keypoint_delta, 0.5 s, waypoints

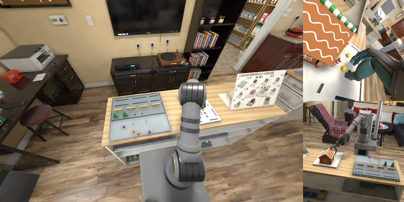R 366 643 484, -2 100 -1, 100 1 -9, 31, tips 12 18 105, 20 61 105, 5 62 105. Base. Camera 1554, 0 76 65, 100 0 0

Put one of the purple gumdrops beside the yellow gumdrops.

R296486484527492413527492465t500499500i500501500m500501500 B500500500
